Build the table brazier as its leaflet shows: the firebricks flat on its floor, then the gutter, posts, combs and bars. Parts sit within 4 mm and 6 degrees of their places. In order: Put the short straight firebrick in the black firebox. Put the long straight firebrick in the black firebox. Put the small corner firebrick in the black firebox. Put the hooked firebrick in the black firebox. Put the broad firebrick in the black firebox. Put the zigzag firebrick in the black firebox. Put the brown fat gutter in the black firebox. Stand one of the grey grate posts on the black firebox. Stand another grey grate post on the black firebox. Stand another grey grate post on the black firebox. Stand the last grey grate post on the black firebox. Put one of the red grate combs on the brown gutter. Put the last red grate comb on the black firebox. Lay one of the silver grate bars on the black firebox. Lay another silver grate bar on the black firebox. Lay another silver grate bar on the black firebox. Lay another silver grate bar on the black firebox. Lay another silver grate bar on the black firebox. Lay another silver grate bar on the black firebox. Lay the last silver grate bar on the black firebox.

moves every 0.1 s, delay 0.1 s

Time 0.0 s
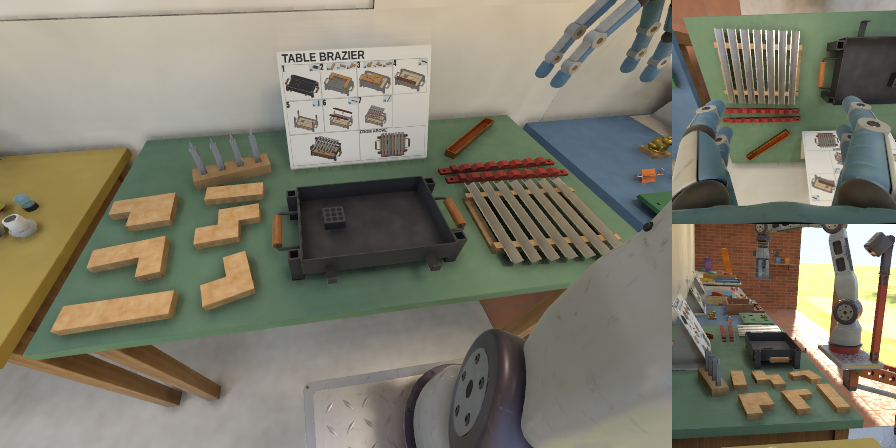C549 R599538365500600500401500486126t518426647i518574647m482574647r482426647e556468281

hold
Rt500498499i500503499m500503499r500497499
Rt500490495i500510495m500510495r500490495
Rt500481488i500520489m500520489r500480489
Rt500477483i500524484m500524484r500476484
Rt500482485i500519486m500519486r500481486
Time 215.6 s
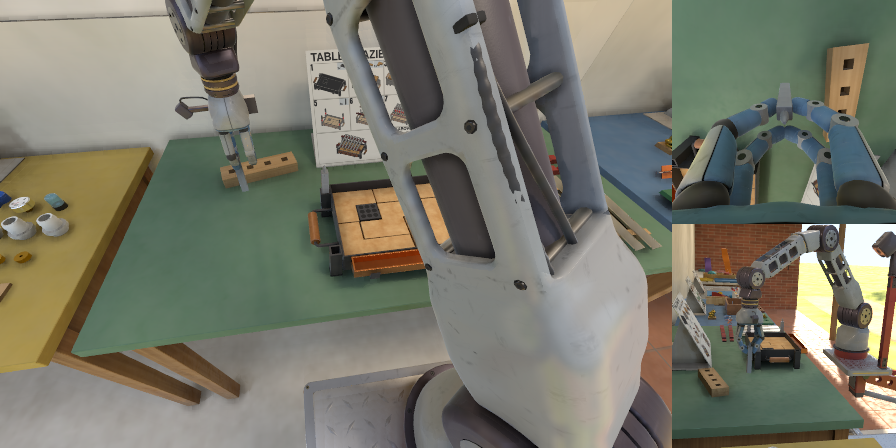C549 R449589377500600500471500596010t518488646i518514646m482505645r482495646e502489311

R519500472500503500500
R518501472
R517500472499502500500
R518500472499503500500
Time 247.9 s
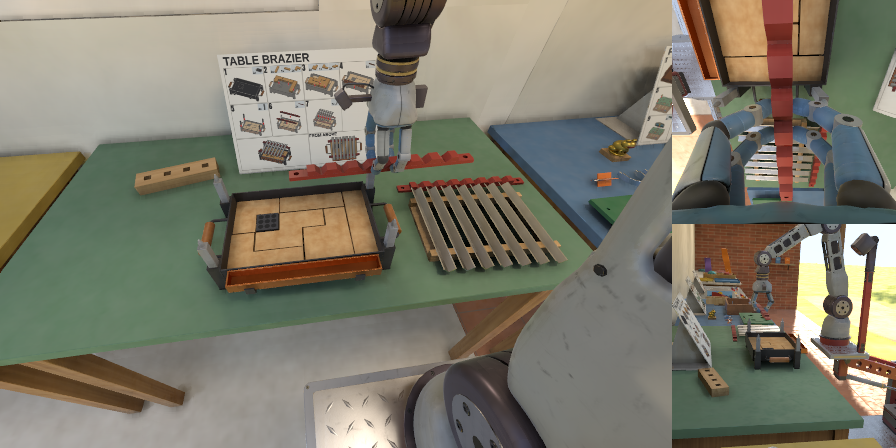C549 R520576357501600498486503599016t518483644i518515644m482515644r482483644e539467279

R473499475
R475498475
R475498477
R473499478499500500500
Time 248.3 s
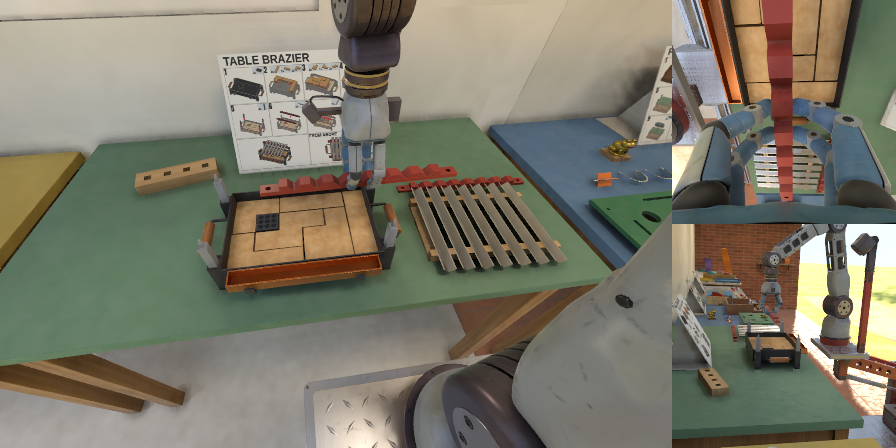C549 R509576347501600497487503599016t518483644i518515644m482515644r482483644e538466273

R472500478
R472502478
R473503478499500501500
R474503479
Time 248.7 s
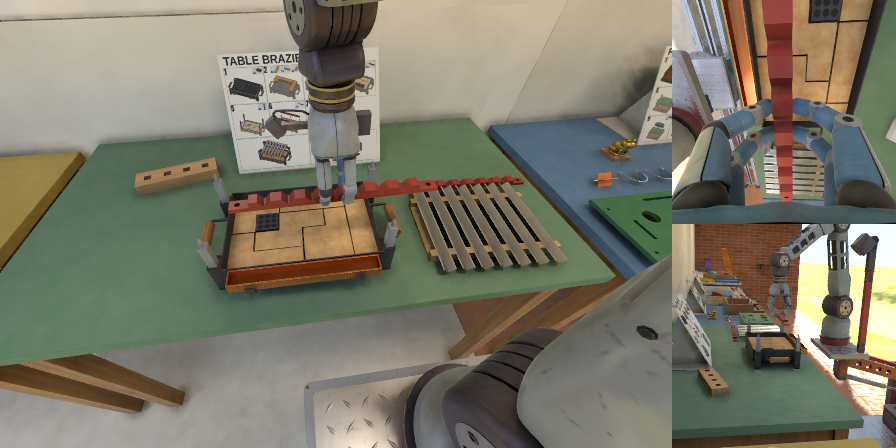C549 R497577337502600497487504599016t518483644i518515644m482515644r482483644e537465270

R478504481
R482505484
R486505487
R488503490
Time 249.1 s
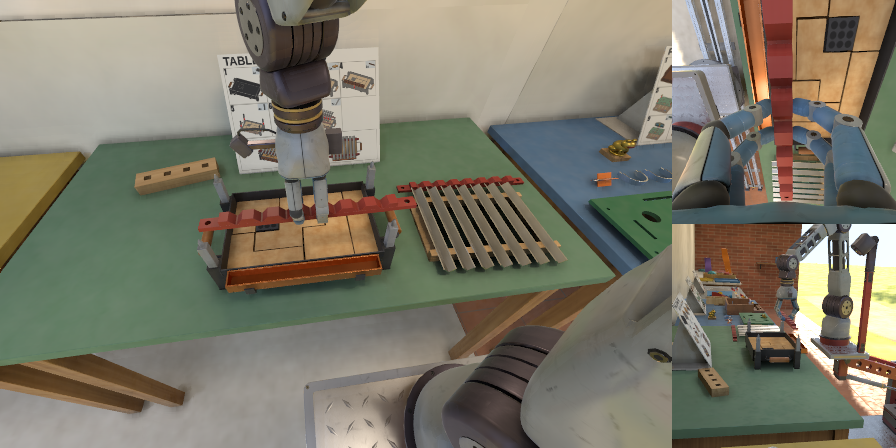C549 R488579329501600496487504599016t518483644i518515644m482515644r482483644e535465269

R492502493
R496501496
R498500498
R499500500
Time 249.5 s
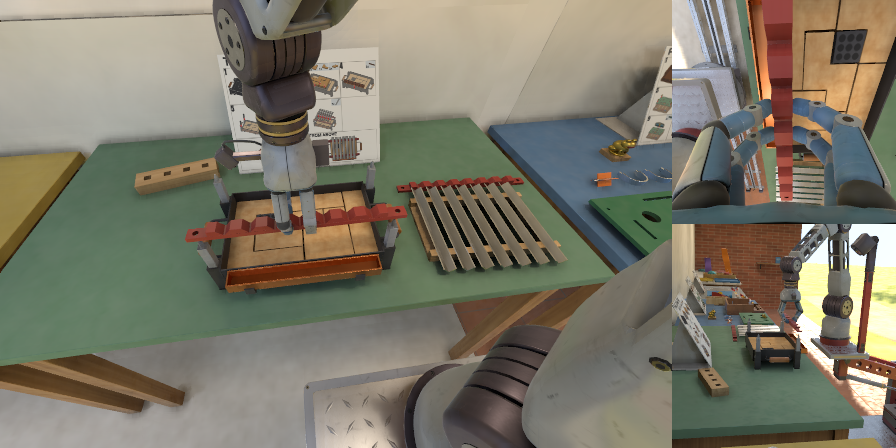C549 R484580326501600496487504599016t518483644i518515644m482515644r482483644e535465269

hold
hold
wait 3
R500500500
R499502500
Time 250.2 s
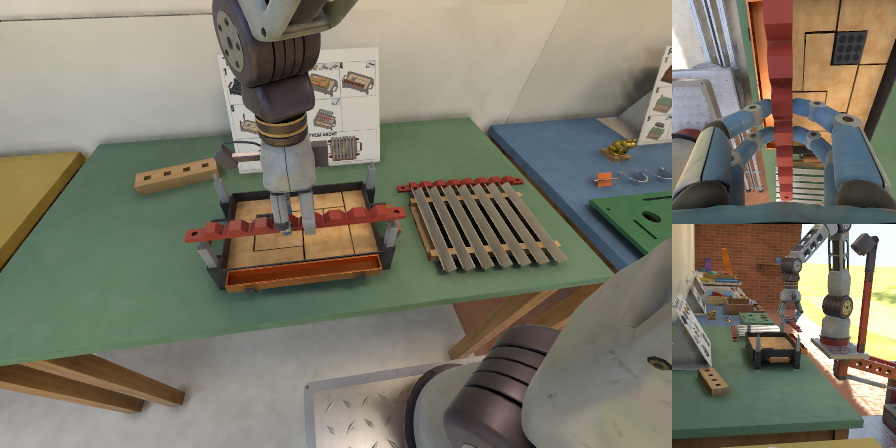C549 R484581326501600496487504599016t518483644i518515644m482515644r482483644e534465269

R499504500
R499505500500501500500
R500505500
R500504500
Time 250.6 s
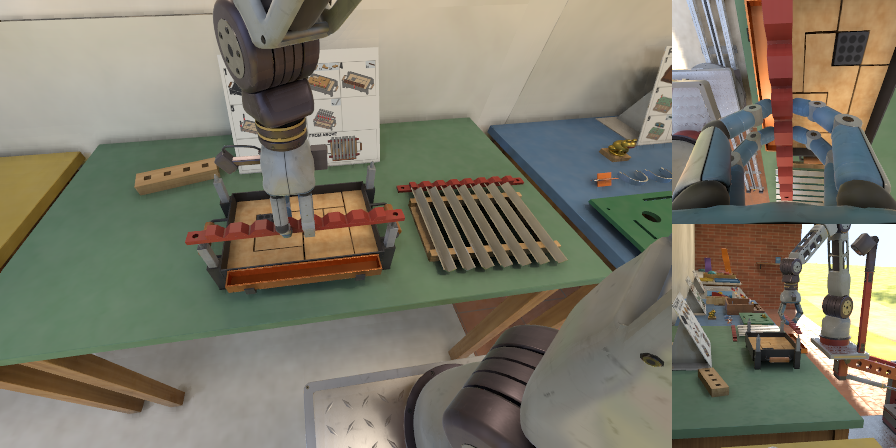C549 R484582326501600496487504599016t518483644i518515644m482515644r482483644e533465270

R501504500
R501505500
R500505499
R500504499
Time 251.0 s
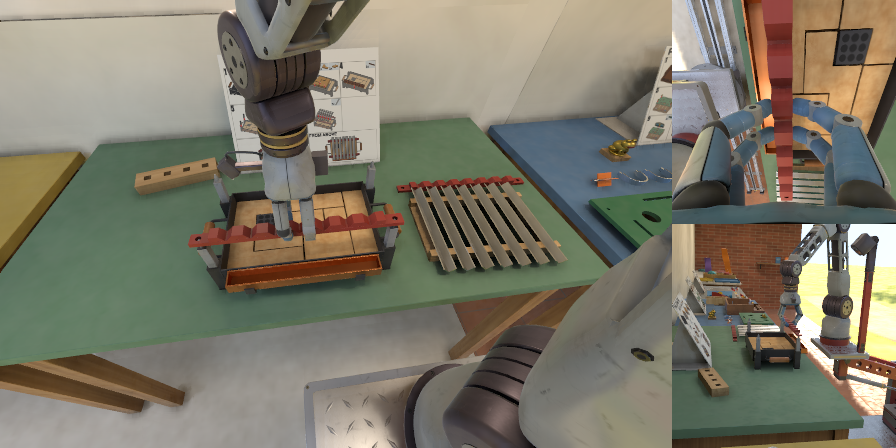C549 R484585326501600496488504599016t518483644i518515644m482515644r482483644e533466271

R500504500i500476488r500529484
R500505500
R500504500
hold
